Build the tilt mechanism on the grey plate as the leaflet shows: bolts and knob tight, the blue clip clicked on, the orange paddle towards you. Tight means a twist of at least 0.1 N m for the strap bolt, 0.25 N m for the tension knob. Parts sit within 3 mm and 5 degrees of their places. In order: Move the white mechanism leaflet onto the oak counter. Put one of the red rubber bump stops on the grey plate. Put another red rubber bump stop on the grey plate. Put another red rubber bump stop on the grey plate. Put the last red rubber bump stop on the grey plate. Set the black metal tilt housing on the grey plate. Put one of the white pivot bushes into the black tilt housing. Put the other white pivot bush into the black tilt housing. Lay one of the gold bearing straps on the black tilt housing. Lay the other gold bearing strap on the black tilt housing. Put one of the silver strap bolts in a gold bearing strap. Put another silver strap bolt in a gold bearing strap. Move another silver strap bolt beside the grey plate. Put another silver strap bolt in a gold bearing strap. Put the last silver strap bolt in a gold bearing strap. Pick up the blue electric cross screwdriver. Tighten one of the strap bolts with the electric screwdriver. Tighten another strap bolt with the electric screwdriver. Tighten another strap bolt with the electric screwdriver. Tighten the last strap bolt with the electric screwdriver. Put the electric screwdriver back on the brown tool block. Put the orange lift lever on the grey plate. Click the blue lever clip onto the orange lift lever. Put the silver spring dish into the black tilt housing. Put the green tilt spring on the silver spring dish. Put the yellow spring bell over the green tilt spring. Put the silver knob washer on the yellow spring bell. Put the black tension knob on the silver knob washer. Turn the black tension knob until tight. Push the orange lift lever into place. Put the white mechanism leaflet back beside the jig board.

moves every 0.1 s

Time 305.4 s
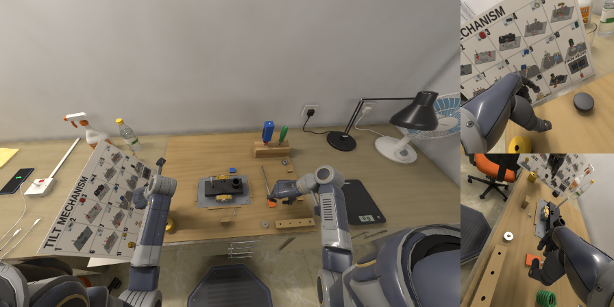C550 R555667322500600500402500518010t517529606i518565608m506544573r490540566l478540559e568633249 L419663328498597526600500509054t516501624i515405626m506457574r490460566l479461560e447634240 E496550

R542509470m500500501
R542509470
R539510473500500500500
R532511477
R520511485
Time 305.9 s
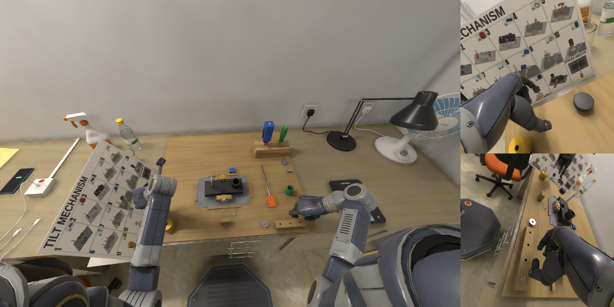C550 R574672308500600501402500519010t518529606i518565608m506543574r490540566l479539560e562634245 L419663328498597526600500509054t516501624i515405626m506457574r490460566l479461560e447634240 E496550

R509509493
R503505497
hold
hold
R507497500
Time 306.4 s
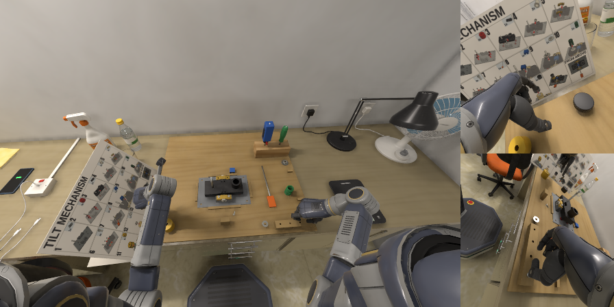C550 R576674307500600500402500518010t518529606i518565608m506543574r490540566l479539560e561634244 L419663328498597526600500509054t516501624i515405626m506457574r490460566l479461560e447634240 E496550

R515495501
R523495501499500500500e526495501
R526497501e528494502
R519501500e518496502
R509504500
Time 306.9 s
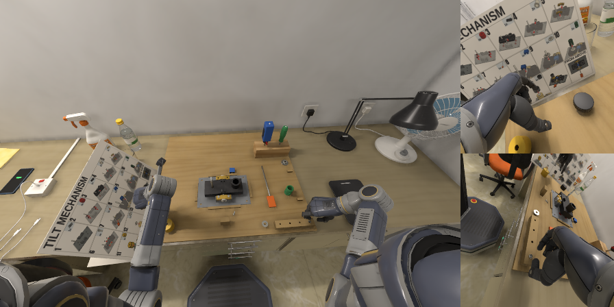C550 R586673308500600499402500518010t517529606i518565608m506543574r490540566l479539560e572632245 L419663328498597526600500509054t516501624i515405626m506457574r490460566l479461560e446634240 E496550

hold
hold
hold
hold
R496508499
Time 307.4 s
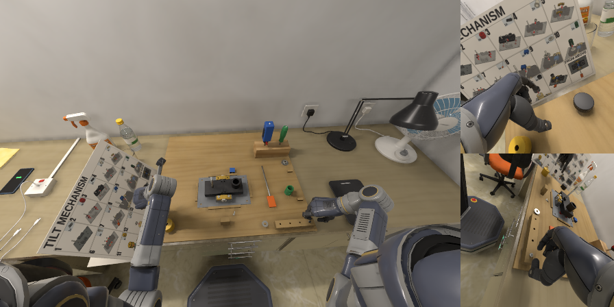C550 R587674308500600499402500518010t517529606i518565608m506543574r490540566l479539560e573631246 L419663328498597526600500509054t516501624i515405626m506457574r490460566l479461560e447634240 E496550

R493515500501500500500
R495516500
R498513499
R499508499
hold
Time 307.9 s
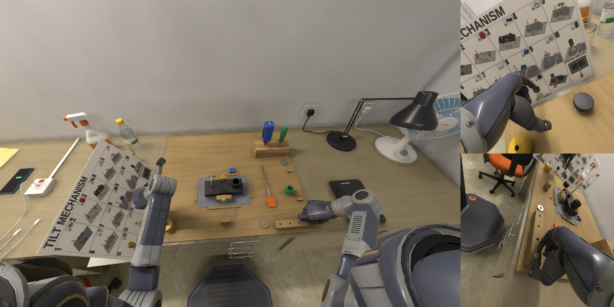C550 R585681309500600500402500518010t517529606i518565608m506543574r490540566l479539560e570632245 L419663328498597526600500509054t516501624i515405626m506457574r490460566l479461560e447634240 E496550

hold
Rt500504500i500496500
Rt500505500i501495500
Ri501495500
Ri501495500
Rt500501500i500495500
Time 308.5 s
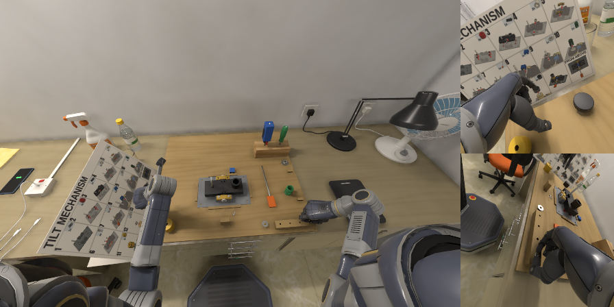C550 R585681309500600500402500518002t518534606i519559608m506544574r490540566l479539560e570632245 L419663328498597526600500509054t516501624i515405626m506457574r490460566l479461560e447634240 E496550

Rt500501500i500495500
Rt500502500i500495500
Rt500501500i500499500
Rt500501499i500498499m500500499r500500499l500500499
Rt501503497i501497497m500500497r500500497l500500497
Rt501503498
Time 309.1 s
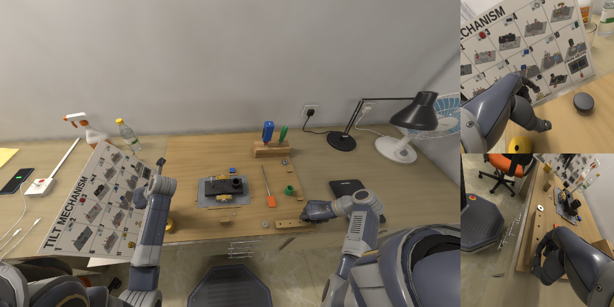C550 R585681309500600500402500518000t518535606i519556608m506544573r490540565l479539558e570632245 L419663328498597526600500509054t516501624i515405626m506457574r490460566l479461560e447634240 E496550

R500499499i501496498m500500497r500500497l501500497
R500498499t500504499m500500497r500500497l501501498
R500494499m500500497r500500497l501501498
R499489500t500503499i500497499m500500497r500500497l500500498
R494483503t500502499i500498499m500500497r500501498l500501498
